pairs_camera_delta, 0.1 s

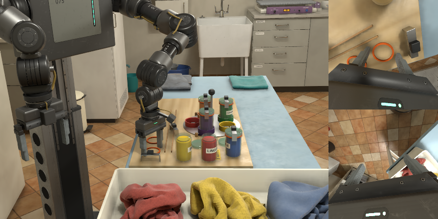R -310 99 1038, 4 93 36, 68 -29 68, 110. L -44 141 1436, 3 93 36, -67 29 -68, 72. Base. Camera 1522, -4 -93 -36

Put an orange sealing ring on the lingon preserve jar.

R: position x=+0 y=+0 z=+0 | L: position x=+1 y=+0 z=+1 rotation rx=+0.0 ry=-0.5 rz=-0.2 grip=-19 | base forward=+0 left=+0 turn_left=+0.0
